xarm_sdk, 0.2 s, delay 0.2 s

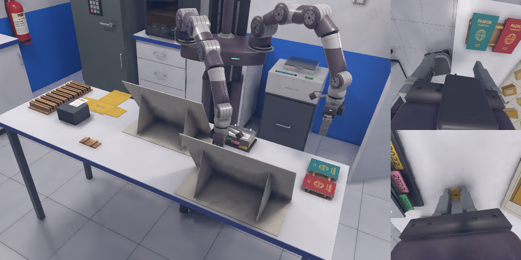R 503 56 15, 0 0 -100, 98 -18 0, 26. L 420 503 170, 0 0 -100, 93 -38 0, 94. Base. Camera 1659 116 915, -82 -12 -56, -17 98 3
right.set_servo_cartesian([503.0, 56.1, 15.4, -180.0, 0.1, 79.3])
right.set_gripper_position(233)
left.set_servo_cartesian([419.5, 502.9, 169.9, -180.0, 0.1, 67.9])
left.set_gripper_position(850)
base.move(0.0, 0.0, 0.0)

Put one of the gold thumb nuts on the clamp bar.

right.set_servo_cartesian([502.8, 56.1, 24.8, -180.1, -0.1, 79.3])
right.set_gripper_position(144)
left.set_servo_cartesian([419.6, 503.0, 169.8, -180.0, 0.1, 67.9])
